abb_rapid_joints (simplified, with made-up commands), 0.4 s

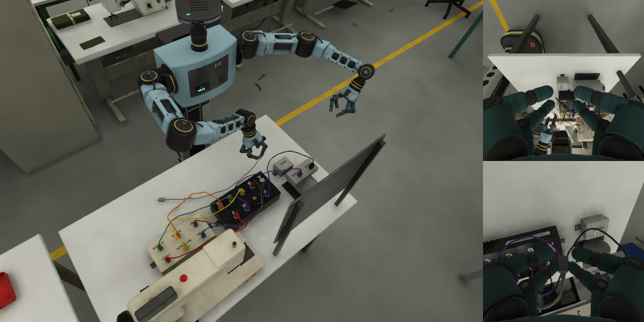R joints 94 13 -110 109 67 -63 23, 409 56 179, 29 18 -94, 13 97 22, 20, tips 19 -19 109, 19 18 108, -19 13 129, -19 -14 129. L joints 80 69 -82 52 -63 95 -17, 480 488 254, 0 -50 -87, 100 -1 1, 24, tips 19 20 109, 19 -20 109, -19 -21 131, -19 21 131. Torso joints 793. Base. Camera 954 -541 1306, -41 38 -83, 61 79 6
T_ROB_R: MoveAbsJ [93.6,13.4,-109.9,109.3,66.8,-63.3,23.4], v10, fine, tool0;
T_ROB_R: g_MoveTo 20.2;
T_ROB_R: Set_thumb [18.6,-18.8,108.8];
T_ROB_R: Set_index [18.6,17.6,107.7];
T_ROB_R: Set_middle [-18.6,12.8,129.1];
T_ROB_R: Set_ring [-18.6,-13.9,129.4];
T_ROB_L: MoveAbsJ [80.1,68.8,-81.8,52.3,-63.4,95.4,-16.9], v10, fine, tool0;
T_ROB_L: g_MoveTo 23.8;
T_ROB_L: Set_thumb [18.6,20.0,109.2];
T_ROB_L: Set_index [18.6,-20.1,109.3];
T_ROB_L: Set_middle [-18.6,-21.3,130.9];
T_ROB_L: Set_ring [-18.6,21.5,130.6];
Set_torso [793.1];
Set_base [0.0,0.0,0.0];

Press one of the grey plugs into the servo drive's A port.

T_ROB_R: MoveAbsJ [95.6,10.4,-115.3,105.4,59.9,-64.0,14.1], v100, fine, tool0;
T_ROB_R: g_MoveTo 20.7;
T_ROB_R: Set_index [18.6,17.5,108.5];
T_ROB_R: Set_middle [-18.6,-2.1,122.2];
T_ROB_R: Set_ring [-18.6,1.8,122.5];
T_ROB_L: g_MoveTo 23.4;
T_ROB_L: Set_index [18.6,-19.7,109.3];
T_ROB_L: Set_middle [-18.6,-21.3,130.2];
T_ROB_L: Set_ring [-18.6,21.7,130.3];
Set_base [-0.1,0.0,0.0];
